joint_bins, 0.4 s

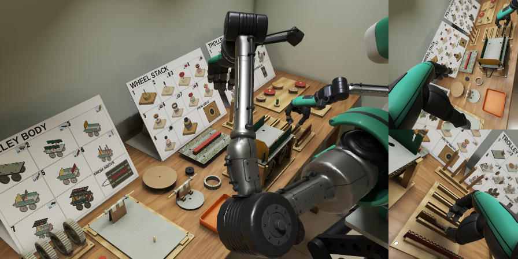R joints 36 64 -44 123 36 -55 41, 498 -202 61, 13 3 -99, 96 26 14, 14, tips 15 32 124, 24 62 125, 6 62 125, -10 40 66, -22 39 59. L joints 107 95 -48 124 117 -95 9, 321 310 414, 0 0 -100, -87 50 0, 96, tips 15 12 123, 21 -106 124, 4 -106 125, -13 -107 122, -28 -104 102. Torso joints 234. Base. Camera -204 829 812, 66 -51 -55, -61 -79 1

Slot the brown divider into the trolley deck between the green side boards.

120 123 124 120 116 137 130 39 128 128 128 128 128 128 128 128 128 128 128 128 128 128 128 128 128 128 128 128 128 128 255 128 128 128 128 128 128 128 128 128 128 128 128 128 128 128 128 128 128 128
